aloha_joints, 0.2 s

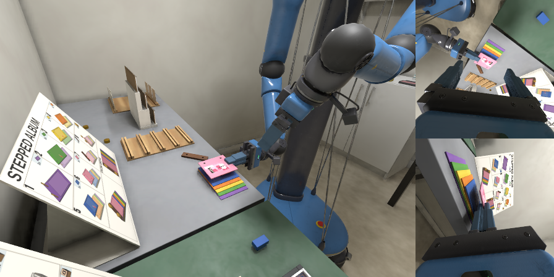R joints -13 -19 66 -109 -70 -133, 342 -360 36, 64 -77 0, 0 0 100, 2. L joints -42 41 62 25 -100 -71, 451 -250 216, -27 -33 -91, 87 -49 -8, 94. Torso joints 732. Base. Camera 916 -334 458, -85 -15 -50, -18 98 2
[-0.739, 0.711, 1.079, 0.443, -1.746, -1.242, 1.00, -0.220, -0.336, 1.150, -1.910, -1.228, -2.326, 0.02, 0.732, 0.000, 0.000, 0.000]

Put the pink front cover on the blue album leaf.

[-0.739, 0.711, 1.080, 0.443, -1.746, -1.242, 1.00, -0.219, -0.330, 1.134, -1.913, -1.230, -2.317, 0.00, 0.732, 0.000, 0.000, 0.000]
